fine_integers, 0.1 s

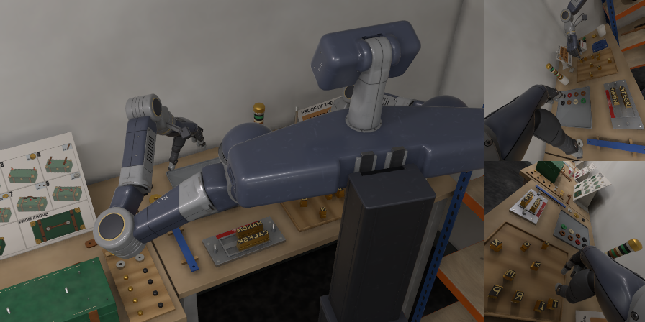R 542 -121 908, 0 0 -100, 4 100 0, 10, tips 15 29 125, 15 65 125, 6 43 74, -10 40 66, -21 40 59. L 404 301 1106, 0 0 -100, -63 78 0, 96, tips 15 12 123, 21 -106 124, 4 -106 125, -13 -107 122, -28 -104 102. Base. Camera -804 438 2147, 73 -17 -66, -23 -97 0
54200,-12053,90765,559,31390,21,1010,1519,2902,12453,1514,6492,12535,634,4332,7407,-996,4010,6598,-2124,3952,5919,40355,30062,110570,10400,-29596,-16,9600,1502,1200,12308,2110,-10566,12423,399,-10620,12530,-1255,-10690,12154,-2815,-10437,10222,0,0,0

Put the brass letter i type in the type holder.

55006,-15867,89295,-812,31397,16,987,1508,2915,12452,1499,6545,12522,627,4345,7425,-997,4009,6555,-2185,3960,5869,40351,30080,110578,10398,-29589,-10,9600,1503,1198,12309,2111,-10566,12424,399,-10619,12530,-1256,-10691,12154,-2816,-10436,10223,2,6,-1
